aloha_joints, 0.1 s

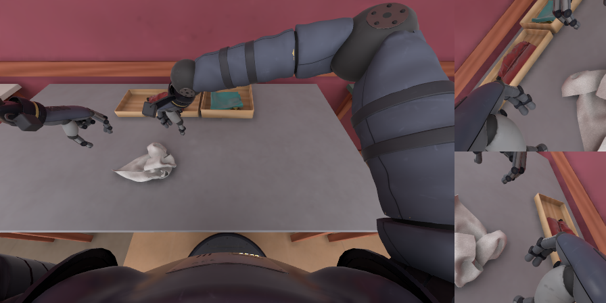R joints 110 1 -108 89 88 -42 40, 488 179 137, 0 0 -100, 57 82 0, 52, tips 15 13 124, 24 80 125, 6 80 125, -10 40 66, -22 39 59. L joints 82 96 -78 114 97 -57 -7, 447 418 137, 0 0 -100, -91 41 0, 52, tips 15 -13 124, 24 -81 125, 6 -80 125, -10 -41 66, -21 -39 60. Torso joints 605. Base. Head 0 54. Camera 123 0 507, 58 0 -81, 0 -100 0
[1.434, 1.669, -1.359, 1.993, 1.685, -0.987, -0.117, 0.54, 0.015, -0.013, 0.124, 0.024, -0.081, 0.125, 0.006, -0.080, 0.125, -0.010, -0.041, 0.066, -0.021, -0.039, 0.060, 1.925, 0.011, -1.889, 1.558, 1.530, -0.737, 0.704, 0.54, 0.015, 0.013, 0.124, 0.024, 0.080, 0.125, 0.006, 0.080, 0.125, -0.010, 0.040, 0.066, -0.022, 0.039, 0.059, 0.605, 0.000, 0.000, 0.000, 0.001, 0.948]

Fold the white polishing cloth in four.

[1.403, 1.705, -1.384, 2.055, 1.625, -0.930, -0.040, 0.56, 0.015, -0.012, 0.124, 0.024, -0.082, 0.125, 0.006, -0.081, 0.125, -0.010, -0.041, 0.066, -0.021, -0.039, 0.060, 1.925, 0.012, -1.889, 1.558, 1.529, -0.736, 0.705, 0.54, 0.015, 0.013, 0.124, 0.023, 0.080, 0.125, 0.006, 0.080, 0.125, -0.010, 0.040, 0.066, -0.021, 0.039, 0.059, 0.605, 0.000, 0.000, 0.000, 0.001, 0.948]
